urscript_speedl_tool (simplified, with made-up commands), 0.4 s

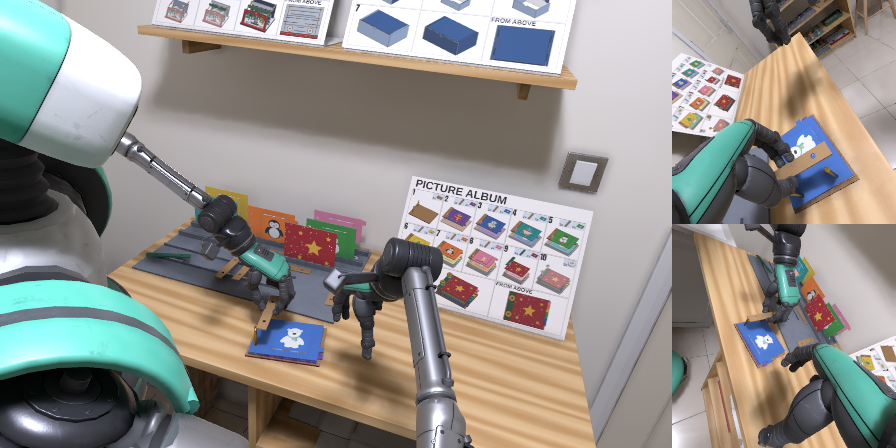R 69 512 615, 0 100 -2, -39 2 92, 86, tips 15 -4 124, 24 97 126, 6 97 125, -10 41 66, -21 39 60. L -89 602 785, 3 100 -2, -99 4 12, 15, tips 14 -30 124, 24 -60 125, 6 -61 126, -10 -43 55, -22 -41 51. Base. Camera 679, 3 45 89, 100 -8 0

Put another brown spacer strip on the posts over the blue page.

right: speedl(in_tool([0.000, 0.000, 0.000, 0.00, 0.00, 0.00]), a=5)
right: rq_move(28)
right: set_thumb([0.000, 0.000, 0.000])
right: set_index([0.000, 0.000, 0.000])
right: set_middle([0.000, 0.000, 0.000])
right: set_ring([0.000, 0.000, 0.000])
right: set_little([0.000, 0.000, 0.000])
left: speedl(in_tool([0.006, 0.040, 0.024, -0.02, 0.08, -0.03]), a=5)
left: rq_move(254)
left: set_thumb([0.000, 0.000, 0.000])
left: set_index([0.000, 0.000, 0.000])
left: set_middle([0.000, 0.000, 0.000])
left: set_ring([0.000, 0.000, 0.000])
left: set_little([0.000, 0.000, 0.000])
set_base([0.000, 0.000, 0.000])
